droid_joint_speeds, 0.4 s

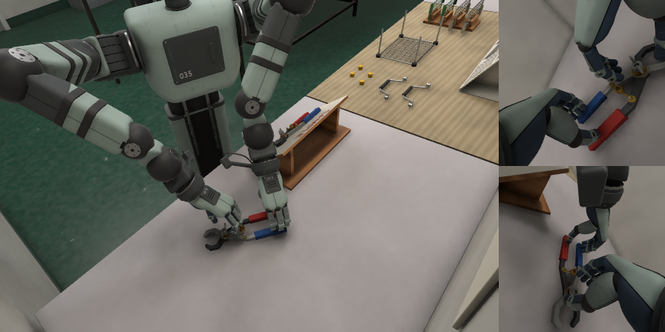R joints 119 31 38 114 16 6 -64, 479 -86 45, 0 -1 -100, 64 77 -1, 36, tips 13 15 105, 17 64 105, 3 63 106, -10 64 102. L joints 121 -4 37 106 36 19 6, 507 19 26, 0 1 -100, -99 13 0, 38, tips 13 -14 104, 18 -64 105, 3 -64 105, -10 -65 102. Torso joints 729. Base. Camera 966 -157 675, -69 21 -69, 39 92 -11

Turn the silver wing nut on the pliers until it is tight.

[-0.09, -0.22, -0.23, -0.73, -0.43, -1.62, -1.48, 0.55, 0.000, 0.000, 0.000, 0.000, 0.000, 0.000, 0.000, 0.000, 0.000, 0.000, 0.000, 0.000, 0.00, 0.00, 0.00, 0.00, 0.00, 0.00, 0.00, 0.55, 0.001, -0.003, 0.002, 0.000, 0.000, 0.000, 0.000, 0.000, 0.000, 0.000, 0.000, 0.000, 0.000, 0.000, 0.000, 0.000]
